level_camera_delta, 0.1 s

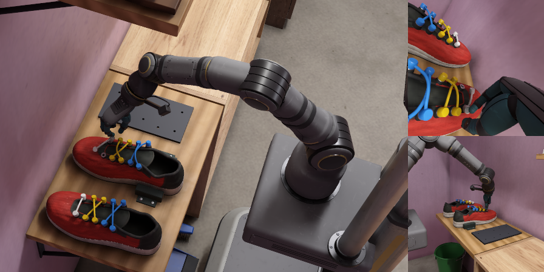R -64 1419 911, 0 100 1, -88 1 -47, 4, tips 13 25 104, 14 48 104, 5 37 62. Base. Camera 1515, 9 84 54, 99 -11 0

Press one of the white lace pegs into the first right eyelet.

R501506500500500499504t500500501i498509502m500500499 B500500500
